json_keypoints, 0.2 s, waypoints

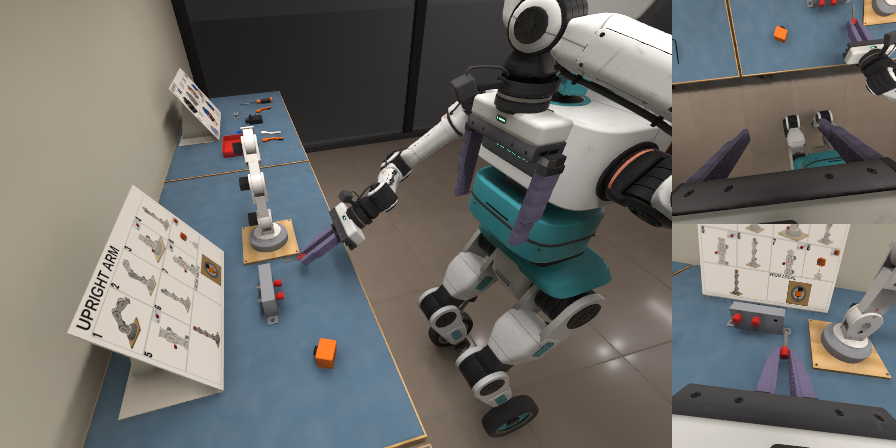R 603 -125 49, 82 -3 -57, -4 -100 0, 16. L 342 172 341, 0 0 -100, 0 -100 0, 128. Base. Camera 690 511 654, -21 -76 -62, -96 29 -3
{"right": {"points": [504.4, -121.1, 118.3, 603.3, -107.0, 49.4, 601.9, -143.0, 49.4]}, "left": {"points": [341.9, 171.7, 461.4, 341.8, 97.5, 341.5, 341.8, 245.5, 341.3]}, "base": [0.0, 0.0, 0.000]}

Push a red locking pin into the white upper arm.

{"right": {"points": [492.9, -163.7, 124.1, 591.5, -157.7, 55.2, 590.7, -178.0, 55.2]}, "left": {"points": [341.8, 171.2, 461.5, 341.8, 97.2, 341.5, 341.8, 245.2, 341.5]}, "base": [0.1, 0.0, 0.000]}
